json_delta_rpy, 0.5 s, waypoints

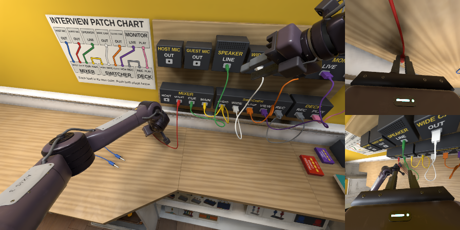R 488 -226 463, 57 42 -71, -2 -86 -52, 30. L 663 88 25, 46 28 -84, -52 85 0, 12. Base. Head -2 44. Camera 139 -6 654, 72 -3 -70, -4 -100 0

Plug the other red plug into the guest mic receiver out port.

{"right": {"position": {"x": -0.6, "y": 0.8, "z": 0.4}}, "left": {"position": {"x": -75.8, "y": -3.6, "z": 110.3}, "rotation": {"roll": -22.2, "pitch": -7.8, "yaw": -20.2}, "grip": 0.00}, "base": {"forward": 0.0, "left": 0.1, "turn_left": 0.0}}
